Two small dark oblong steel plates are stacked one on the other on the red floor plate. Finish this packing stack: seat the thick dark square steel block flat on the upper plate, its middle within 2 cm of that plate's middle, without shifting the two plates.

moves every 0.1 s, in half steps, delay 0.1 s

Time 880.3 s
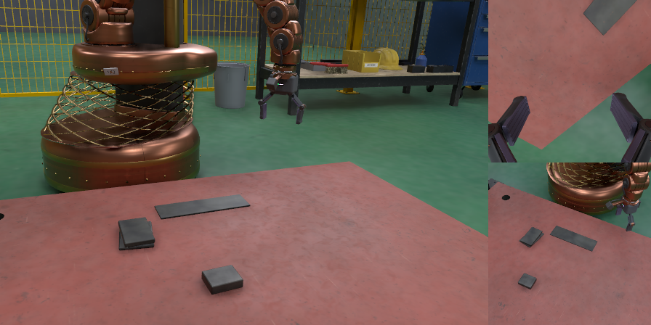C520 R532577555501600500408501540096e494470574

hold
R493502488498496500500
R486502471494490498500
R479502449492484497500
R474502429490482495500
R468502412488482495500
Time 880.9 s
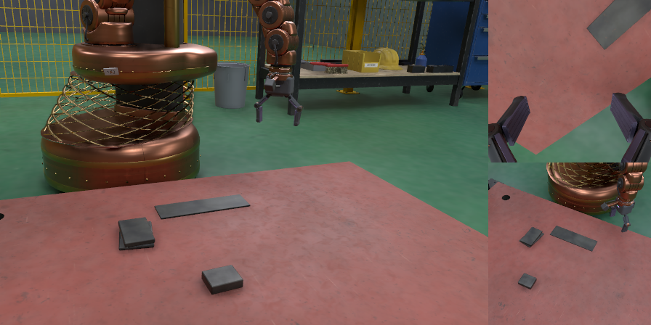C520 R528577545503600495405504530096e491469569

R464500404488480497500
R464500398486480497500
R466504398486482497500
R468506400486482497500
R466504400486480497500
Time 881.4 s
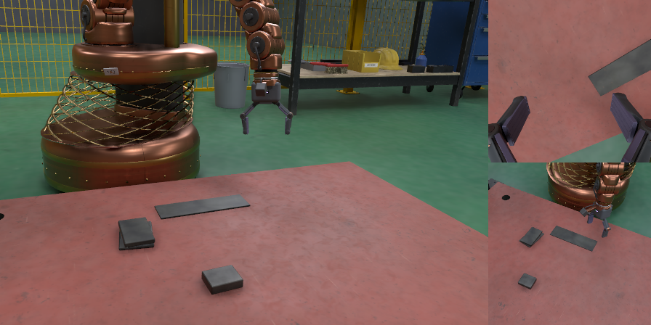C520 R520578522507599486401509514096e484471557

R464502400486480497500
R466500400486482499500
R466500400484482499500
R466500398484482499500
R466502398484482499500
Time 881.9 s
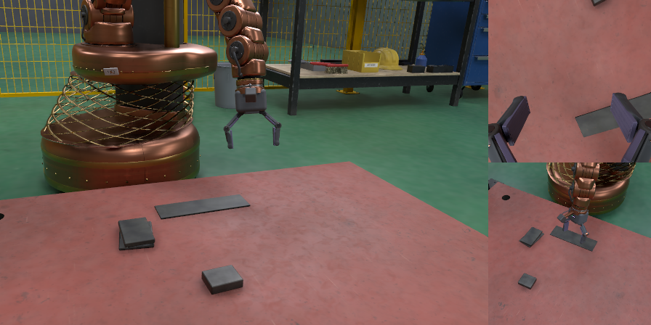C520 R510579495511596476401510495096e474475543

R466504398484482499500
R466506400484482499500
R462506400484482501500
R464502400484482501500
R464506402484482501500
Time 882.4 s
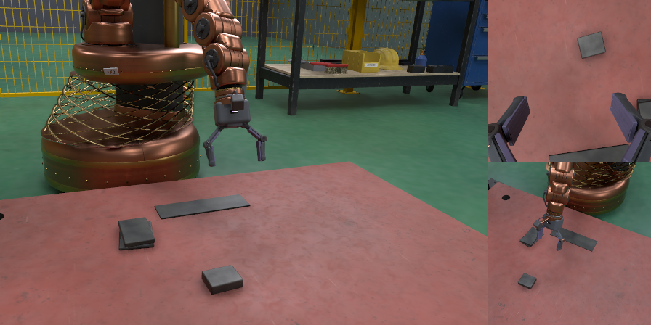C520 R500580465516592465403507475096e460485525

R468510410484482501500e467542458
R473508418482482501500e470540466
R480510437484486501500
R485510457486488501500
R495506476490492501500
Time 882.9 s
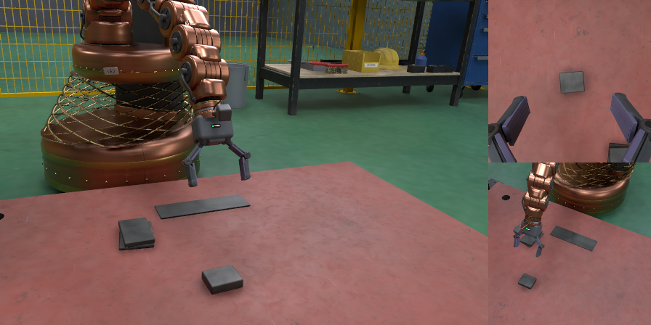C520 R493583447519588457408502462096e453495518

hold
R500500498
hold
hold
R502504500e502502500
R500514500e500514500
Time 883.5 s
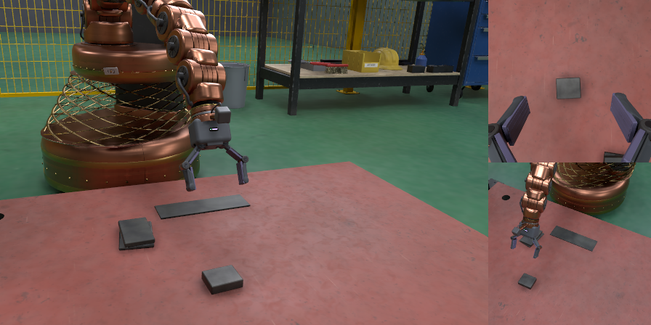C520 R493584445520587455408500460096e452497517

R500526500e498526498
R500538500e498538498
R500548500e500548500
R500554500e500552498
R502552500e500550498
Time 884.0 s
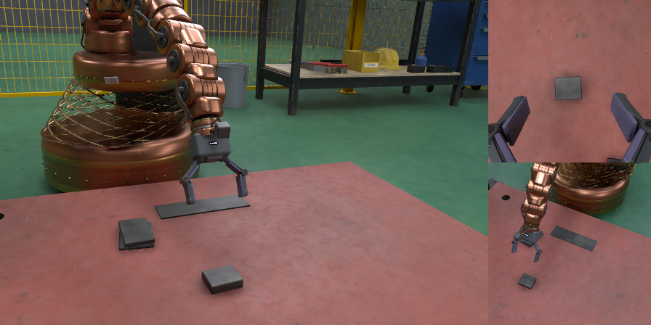C520 R493594445520587455408500460096e452508517

R500548500e500548500
R500542500e500542498
R500542500e500542500
R500544500e500544500
R500542500e500540498
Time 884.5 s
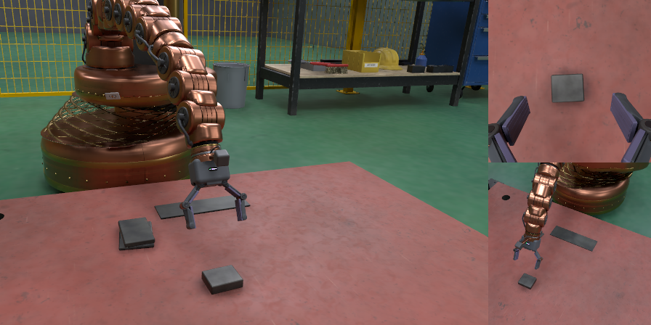C520 R493606445520587455408500460096e452521517

R500540500e500540500
R500542500e500544500
R500544500e500546500
R500540500e500538498
R500528500e500528500
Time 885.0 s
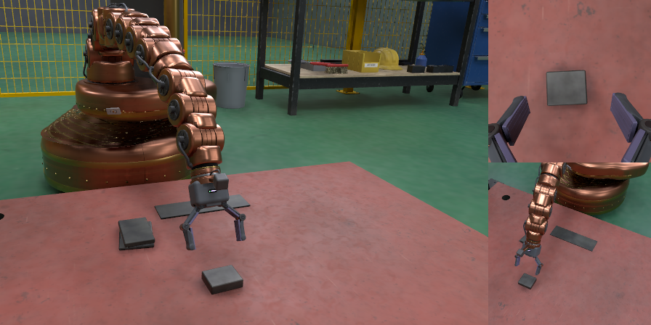C520 R493618445520587455408500460096e452532517

R500512500
hold
hold
hold
hold
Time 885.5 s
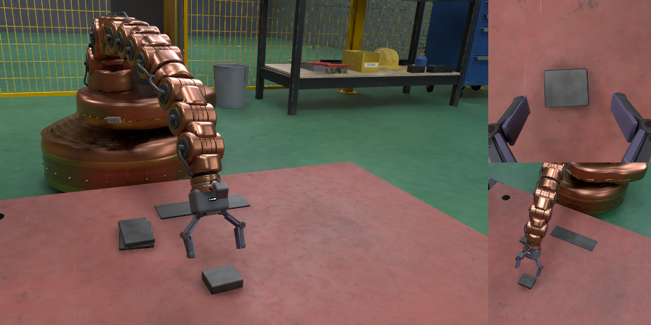C520 R493620445520587455408500460096e452534517

R508516494
R513532485
R513544485500498500500
R511540485
R505538492
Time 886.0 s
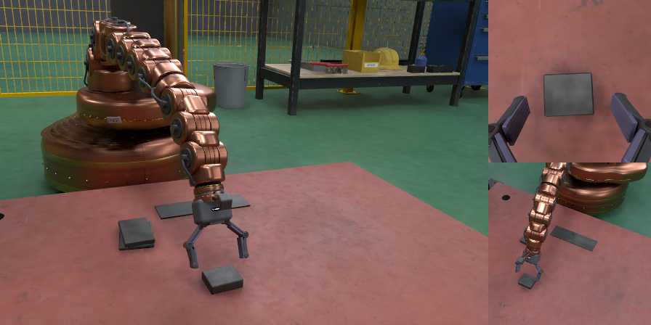C520 R495627442520587455409500459096e452547516

R504524494
R502514496
hold
hold
R500500500500500500460
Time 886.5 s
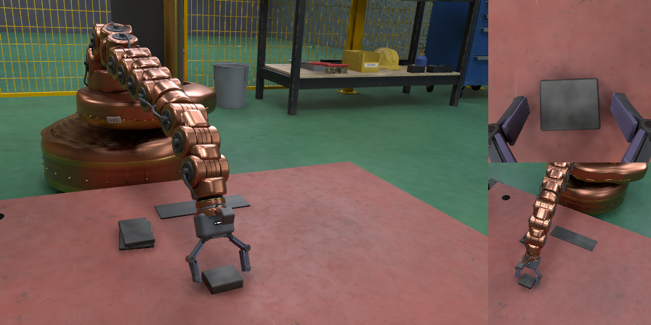C520 R496632441521587455409500459096e452553516

R500500500500500500460
R500500500500500500460
R500500500500500500460
R500500500500500500460
R500500500500500500460
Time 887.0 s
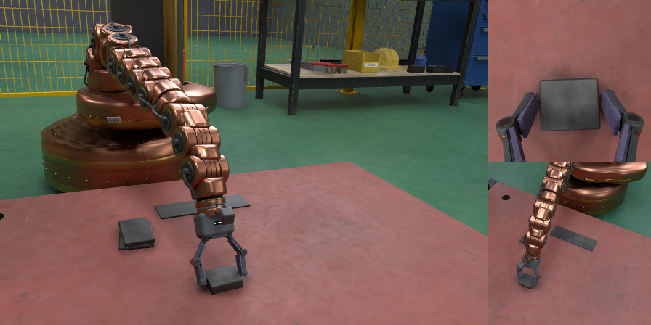C520 R496632441521587455409500459073e452553516

R500500500500500500490
R500500500500500500490
R500500500500500500490
hold
hold
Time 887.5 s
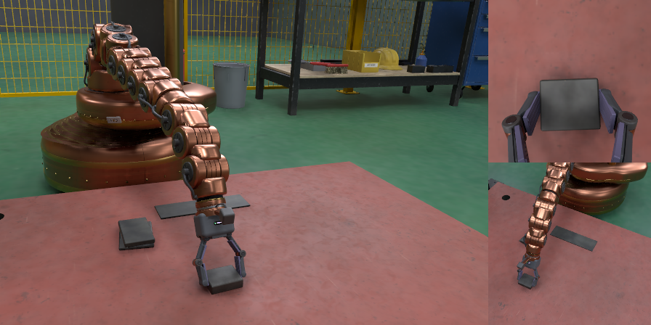C520 R496632441521587455409500459069e452553516

hold
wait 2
R498488500500494500500
R494474502500486500500
R488456507500476498500
R481446515500466498500
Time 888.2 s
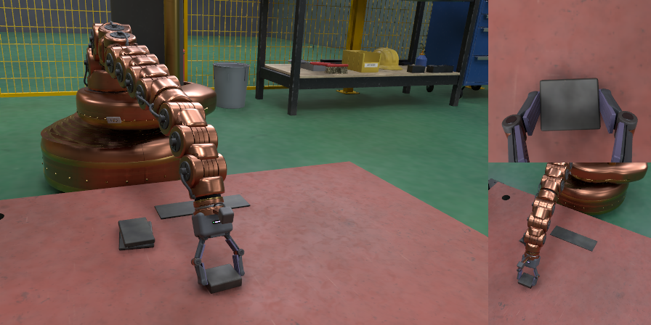C520 R495629442524587456412500453069e448546514

R464448530500462500500
R454450535500460500500
R446462539502460500500e434430494
R446470539502460500500e440442498
R446474539500462500500e438456502
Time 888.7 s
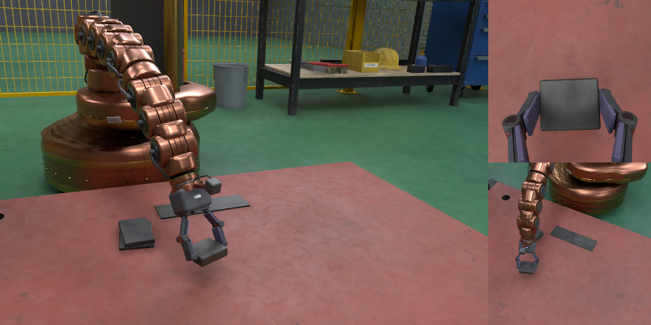C520 R485619451538587467433500425069e431528514

R447484545502460500500e436470502
R445484546502460500500e438472506
R445482544500460500500e436480506
R443486546500460498500e430490508
R443494550502460498500e427502511
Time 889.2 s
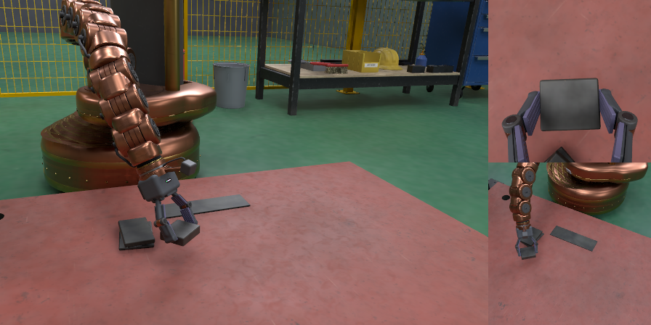C520 R469615463546587481463500407069e415522516

R443496546502460498500
R445498548502460500500e438504506
R443500546500460500500e452496499
R441504546500460498500e460490498
R442506542500462498500e460498496
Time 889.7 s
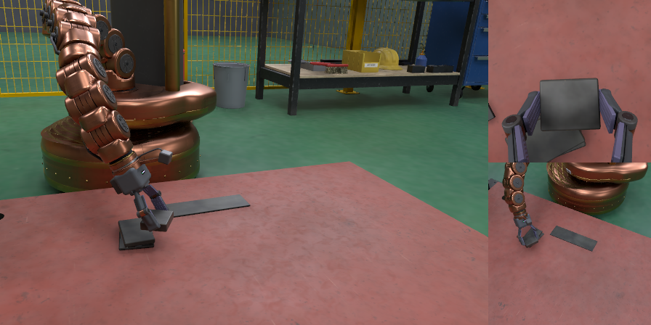C520 R455616475549587498495500400069e402523518

R446508541500460500500e466500494
R454514535500460500500e475504488
R464518526500462500500
R479518517502472500500
R490514507500484500500
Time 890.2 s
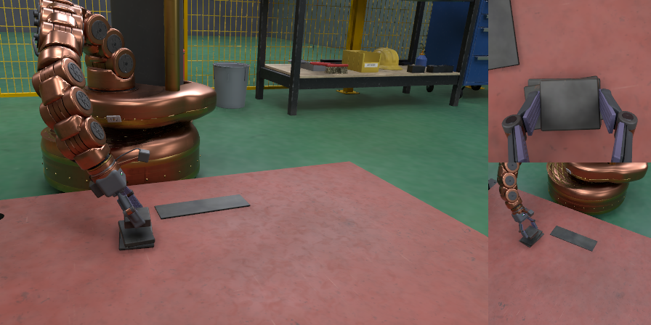C520 R441621486547587516532500405069e393526515

R496506502500492500500
hold
hold
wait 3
R498498500
R500502504
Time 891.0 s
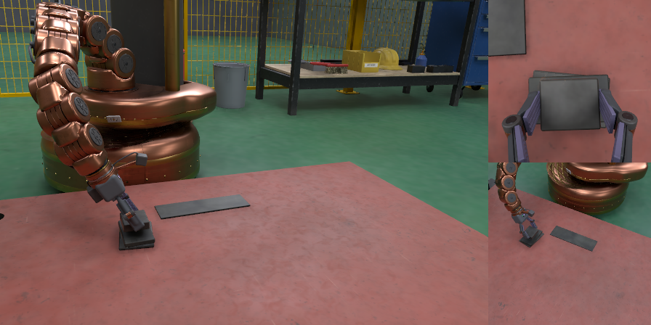C520 R440623486546587519537501407069e392527514

R500504506
R498504504
R498504502
R500506502
R500506502
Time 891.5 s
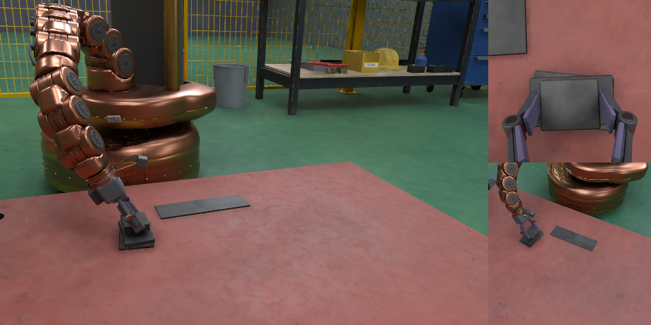C520 R440625487546587519537501407069e392529514

R500506500
R498506498
R498508498
R498496500
hold
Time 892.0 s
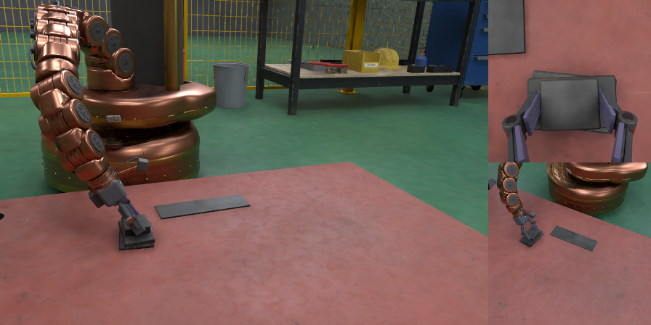C520 R440627488546587518537500407069e392530514

hold
hold
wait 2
R500500500500500500514
R500500500500500500512
hold
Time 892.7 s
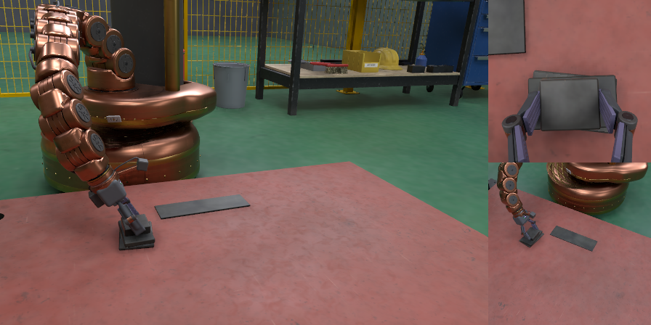C520 R440627488546587519537500407071e392530514

hold
hold
hold
R496488498500500500514
R488470495
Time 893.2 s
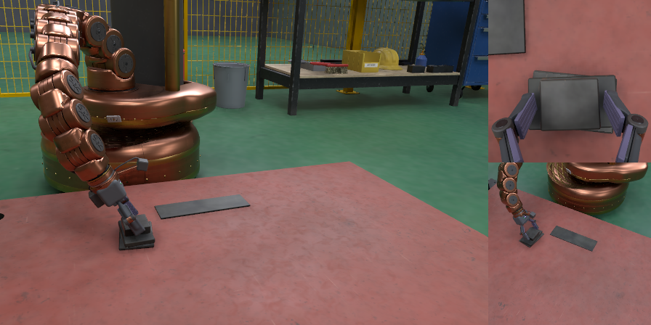C520 R440627488546587519537501407081e392530514

R477448491
R471432488
R469426486
R471428488
R475438492
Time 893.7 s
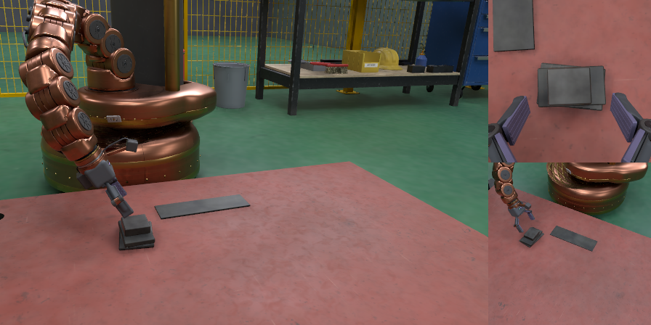C520 R434613485546587518536500407095e389519516

R484456493e492468500
R490474495e496480498
Re500492496
hold
hold
